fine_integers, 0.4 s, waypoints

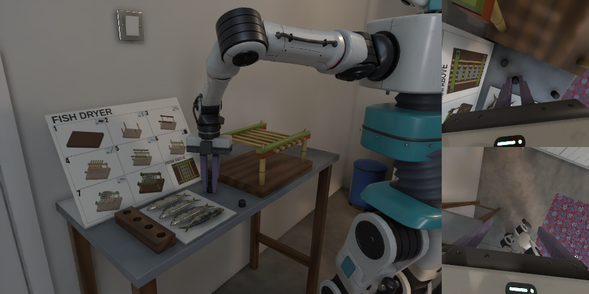R 340 -272 263, 0 0 -100, -77 -64 0, 128. L 238 547 17, 0 0 -100, -47 -88 0, 19. Base. Camera -554 732 412, 92 -25 -31, -27 -96 0
33963,-27192,26285,-28443,13276,-6,12800,23761,54700,1712,30450,-7683,37,1865,0,0,0

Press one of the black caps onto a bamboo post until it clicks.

33964,-27191,26285,-28443,13276,-6,12800,24511,54396,4210,30454,-7693,39,0,14,0,0
